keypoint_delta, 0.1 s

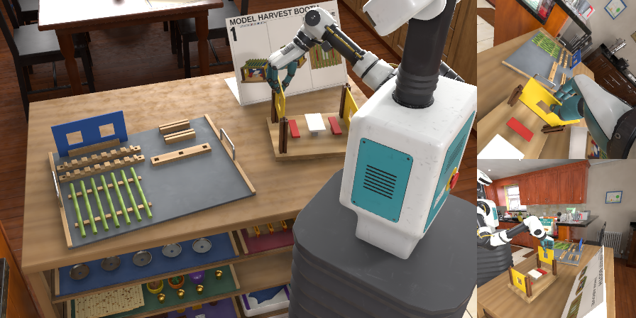R 109 881 1392, -8 100 -5, -95 -10 -29, 0, tips 15 40 124, 21 54 126, 4 52 125, -13 48 122, -27 51 109. Base. Camera 1076, -1 64 77, 100 2 0

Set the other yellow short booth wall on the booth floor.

R500506500t496529485i498478489m500496498r502493497 B500500500
